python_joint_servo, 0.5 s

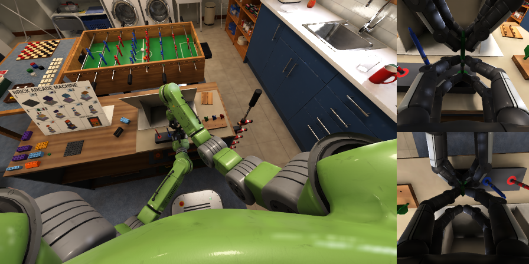R joints -27 24 23 64 124 143 60, 537 39 884, -1 0 -100, -1 100 0, 3, tips 19 -9 147, 18 10 147, -18 6 147, -18 -7 146. L joints -40 -18 8 97 103 51 -30, 512 38 831, 94 2 -35, 2 -100 0, 0, tips 18 7 146, 18 -9 146, -18 -5 145, -18 5 145. Torso joints 720. Base. Camera 99 -10 1550, 49 -8 -87, -16 -99 0
right.servo_j([-0.478, 0.419, 0.396, 1.111, 2.158, 2.502, 1.054])
right.gripper.move(0.003)
right.move_thumb(0.019, -0.009, 0.147)
right.move_index(0.018, 0.010, 0.147)
right.move_middle(-0.018, 0.006, 0.147)
right.move_ring(-0.018, -0.007, 0.146)
left.servo_j([-0.702, -0.318, 0.138, 1.687, 1.790, 0.888, -0.528])
left.gripper.move(0.000)
left.move_thumb(0.018, 0.007, 0.146)
left.move_index(0.018, -0.009, 0.146)
left.move_middle(-0.018, -0.005, 0.145)
left.move_ring(-0.018, 0.005, 0.145)
torso.move(0.720)
base.move(0.000, 0.000, 0.000)

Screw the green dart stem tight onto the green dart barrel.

right.servo_j([-0.465, 0.417, 0.345, 1.184, 2.140, 2.534, 1.455])
right.gripper.move(0.000)
right.move_thumb(0.019, 0.007, 0.138)
right.move_index(0.018, -0.015, 0.134)
right.move_middle(-0.018, -0.015, 0.134)
right.move_ring(-0.018, 0.015, 0.134)
left.servo_j([-0.704, -0.319, 0.135, 1.688, 1.779, 0.887, -0.517])
left.move_thumb(0.018, -0.012, 0.135)
left.move_index(0.018, 0.020, 0.129)
left.move_middle(-0.018, 0.019, 0.130)
left.move_ring(-0.018, -0.021, 0.129)
